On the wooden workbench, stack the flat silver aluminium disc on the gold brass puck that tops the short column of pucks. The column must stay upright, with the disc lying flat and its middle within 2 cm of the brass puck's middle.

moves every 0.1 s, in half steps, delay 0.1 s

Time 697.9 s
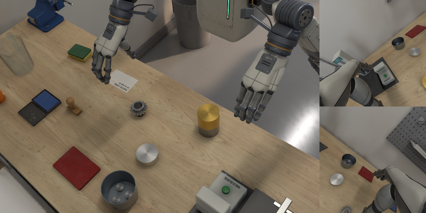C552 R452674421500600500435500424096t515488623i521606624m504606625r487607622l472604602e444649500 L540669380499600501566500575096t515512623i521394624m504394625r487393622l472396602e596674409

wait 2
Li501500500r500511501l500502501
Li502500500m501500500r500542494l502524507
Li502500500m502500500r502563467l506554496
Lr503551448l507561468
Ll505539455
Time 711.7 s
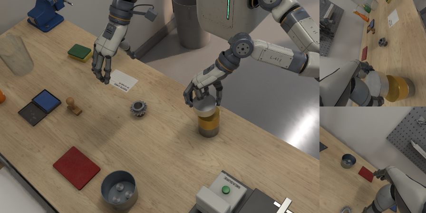C552 R452674421500600501435500424096t515488623i521606624m504606625r487607622l472604602e444650500 L514713414496593464599500489068t517493625i524411625m506410625r490457556l478458551e603685415

L510506504
hold
hold
hold
L500500500
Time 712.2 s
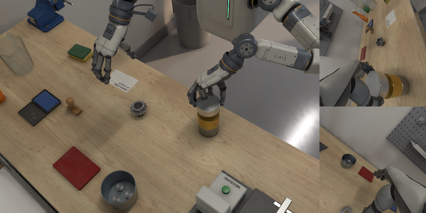C552 R452674421500600501435500424096t515488623i521606624m504606625r487607622l472604602e445650500 L516714415496593464599500489068t516493625i524411625m506410625r490457556l478458551e606683417

L501504497
L501506497
L501508497
L501508497
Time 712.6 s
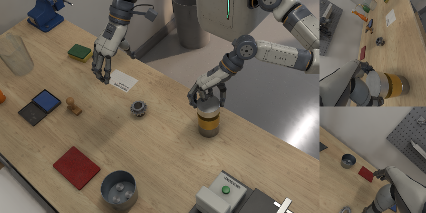C552 R452674421500600501435500424096t515488623i521606624m504606625r487607622l472604602e445650500 L516716414496593464599500489068t516493625i524411625m506410625r490457556l478458551e607683417

L501510497
L499508498
L500506500
L500504500
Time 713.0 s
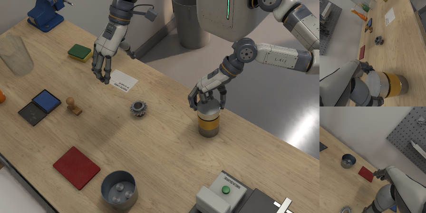C552 R452674421500600501435500424096t515488623i521606624m504606625r487607622l472604602e445650500 L516718414496593464599500489068t516493625i524411625m506410625r490457556l478458551e607684417

L501504502
L501502502
L501502502
hold
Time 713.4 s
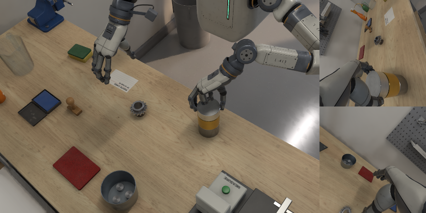C552 R452674421500600501435500424096t515488623i521606624m504606625r487607622l472604602e445650500 L517719414496593464599500489068t516493625i524411625m506410625r490457556l478458551e608684418

L500502500
hold
hold
L500500500
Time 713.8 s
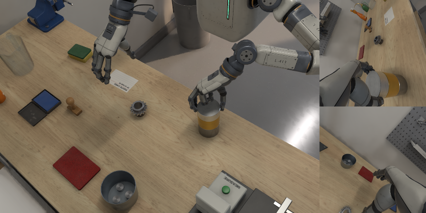C552 R452674421500600500435500424096t515488623i521606624m504606625r487607622l472604602e445650500 L517720414496593464599500489068t516493625i524411625m506410625r490457556l478458551e608684418

L500502500
hold
L500498500
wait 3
Lt500464493
hold
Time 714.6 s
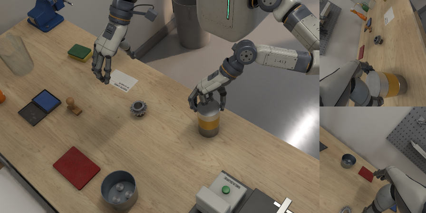C552 R452674421500600501435500424096t515488623i521606624m504606625r487607622l472604602e445650500 L517720414496593464599500489068t516493625i524411625m506410625r490457556l478458551e608684418

L500500500t500476498i499512500m500512499
Lt500494500i500503500m500503500
Lt501502500i500498500m500499500
Lt501503500i500496500m500497500
Lt501508500i500493500m500494500r500500501l500500501
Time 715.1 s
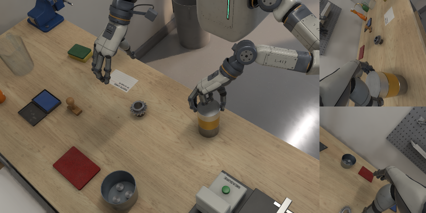C552 R452674421500600500435500424096t515488623i521606624m504606625r487607622l472604602e445649500 L516720414496593464599500489072t515496624i524409625m506409625r490457556l478458551e608684418

Lt500520497i499487499m500483499r500500503l500501504
Lt500516498m500486500r500501504l501503504
Lt499509499i499494500m500492500r500502507l500501504
Li500497500
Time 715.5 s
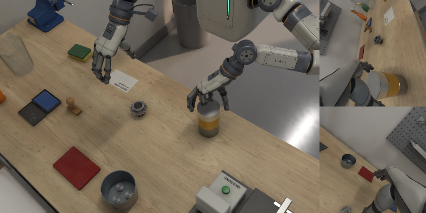C552 R452674421500600500435500424096t515488623i521606624m504606625r487607622l472604602e445650500 L517720414496593464599500489096t516514622i523396625m506393625r490458559l478460554e608684418

Lr500500503l500500502
Lr500500502
Lt500499501r500500502l500500502
Ll500500502
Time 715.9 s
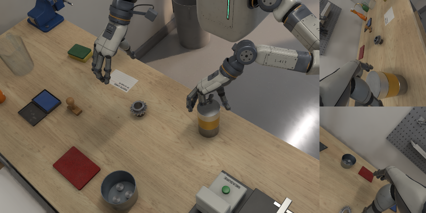C552 R452674421500600500435500424096t515488623i521606624m504606625r487607622l472604602e445650500 L517720414496593464599500489096t515513622i523396625m506394626r490459564l478461557e608684418

hold
Ll501500501
L500498500l501500501
L500490500
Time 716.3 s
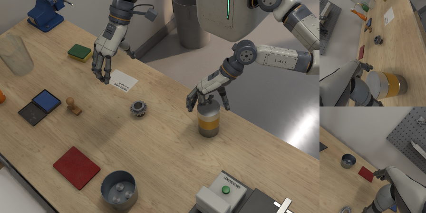C552 R452674421500600500435500424096t515488623i521606624m504606625r487607622l472604602e445650500 L517720414496593464599500489096t515512623i523396625m506394626r490459566l479460559e608684418

L500480500
L500470500
L499462498
L499456498
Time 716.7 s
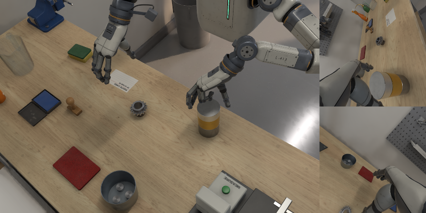C552 R452674421500600500435500424096t515488623i521606624m504606625r487607622l472604602e445650500 L517715414496593464599500489096t515512623i523396625m506394626r490459566l479460559e607683417

L500452496
L500448489
L500446485
L500448478
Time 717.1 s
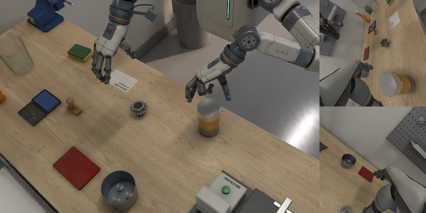C552 R452674421500600500435500424096t515488623i521606624m504606625r487607622l472604602e445650500 L517702412496593464599500489096t515512623i523396625m506394626r490459566l479460559e604680414

L502452471
L504460466
L505468464
L505474464
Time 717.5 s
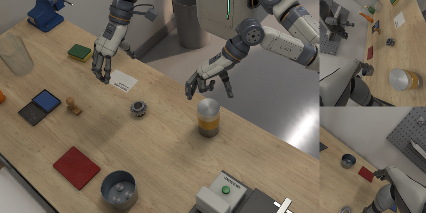C552 R452674421500600500435500424096t515488623i521606624m504606625r487607622l472604602e445650500 L517693405496593464599500489096t515512623i523396625m506394626r490459566l479460559e602678413

L505482468
L504488473
L505494479
hold
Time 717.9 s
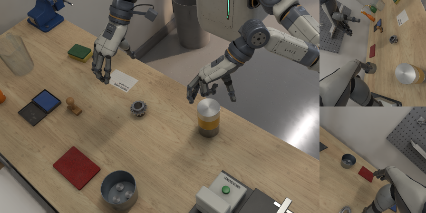C552 R452674421500600500435500424096t515488623i521606624m504606625r487607622l472604602e445650500 L518691399496593464599500489096t515512623i523396625m506394626r490459566l479460559e602677412

L501500497
hold
hold
L500500500
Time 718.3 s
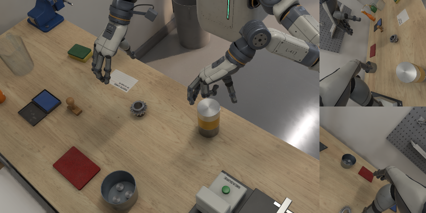C552 R452674421500600500435500424096t515488623i521606624m504606625r487607622l472604602e445650500 L518690399496593464599500489096t515512623i523396625m506394626r490459566l479460559e602677412

hold
hold
hold
hold
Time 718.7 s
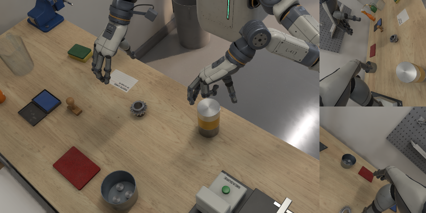C552 R452674421500600500435500424096t515488623i521606624m504606625r487607622l472604602e445650500 L518690399496593464599500489096t515512623i523396625m506394626r490459566l479460559e602677413

hold
hold
hold
hold
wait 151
done
